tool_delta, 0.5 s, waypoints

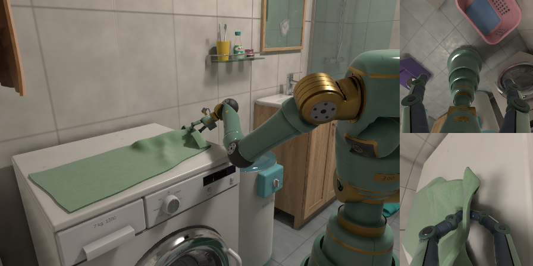R -44 313 1010, -85 53 4, 44 66 61, 1, tips 0 -7 95, 0 5 94. L 415 182 324, 0 100 0, -100 0 7, 83, tips 0 50 96, 0 -49 97. Camera 1204, -1 30 95, 100 3 0

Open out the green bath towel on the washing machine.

R506507493500500502526t500482501i500519502 L500500500500500500500
